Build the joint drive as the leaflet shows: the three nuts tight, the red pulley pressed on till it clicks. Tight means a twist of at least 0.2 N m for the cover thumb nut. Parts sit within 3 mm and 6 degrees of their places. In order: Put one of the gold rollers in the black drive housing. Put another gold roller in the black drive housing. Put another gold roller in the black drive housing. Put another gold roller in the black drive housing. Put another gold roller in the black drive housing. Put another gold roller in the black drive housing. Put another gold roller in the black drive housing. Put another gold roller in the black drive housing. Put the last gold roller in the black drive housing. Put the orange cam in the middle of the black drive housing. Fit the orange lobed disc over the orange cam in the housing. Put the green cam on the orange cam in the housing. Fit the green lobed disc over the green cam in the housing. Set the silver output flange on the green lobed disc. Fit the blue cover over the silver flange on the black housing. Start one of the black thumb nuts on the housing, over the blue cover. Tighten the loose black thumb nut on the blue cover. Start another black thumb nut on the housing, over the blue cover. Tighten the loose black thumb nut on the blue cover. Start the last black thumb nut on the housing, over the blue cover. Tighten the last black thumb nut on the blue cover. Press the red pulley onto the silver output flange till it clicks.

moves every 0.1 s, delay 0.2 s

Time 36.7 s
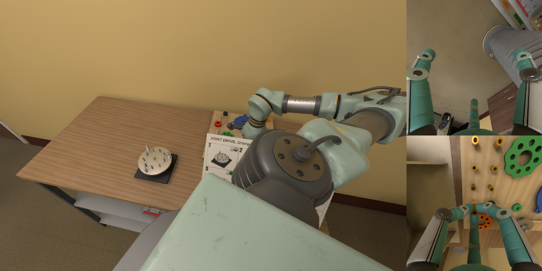C549 R546641362500600501561500579006t500490646i510506646m490506646e602564329 L396563208500600500552500585142t500582647i571459647m429459647e391533145 E442548

R430496517500494500500e442490559
R429497511500494500500
R429497504500494500500
R429498495500494501500
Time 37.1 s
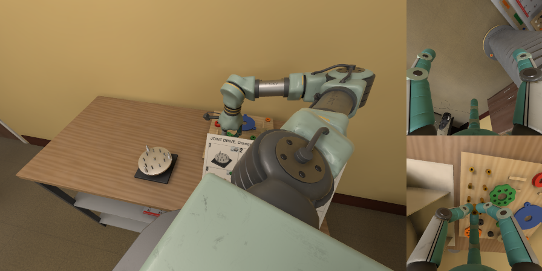C549 R521638368500600500555500584006t500490646i510506646m490506646e583560350 L396563208500600500552500585142t500582647i571459647m429459647e392533144 E442548

R429498487500494501500
R430499480500495501500
R432498475501495501500
R438499471500494500500
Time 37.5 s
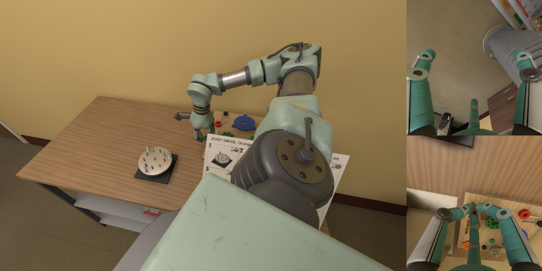C549 R494638367500600500548500588006t500490646i510506646m490506646e557553364 L397563208500600500552500585142t500582647i571459647m429459647e392533144 E442548

R444499470500494501500
R453499473500494501500
R462500476500495501500
R474503483500496500500
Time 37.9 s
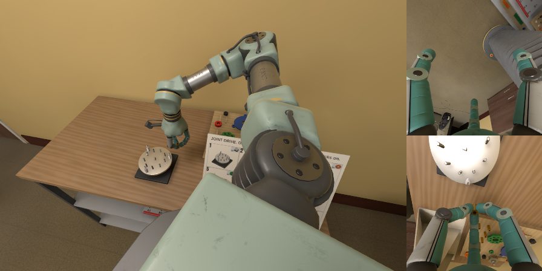C549 R472639357500600500542500591006t500490646i510506646m490506646e533551368 L397563208500600500552500585142t500582647i571459647m429459647e393533144 E442548

R485505489500497500500
R494504495
R499501498500499501500i488492492
hold
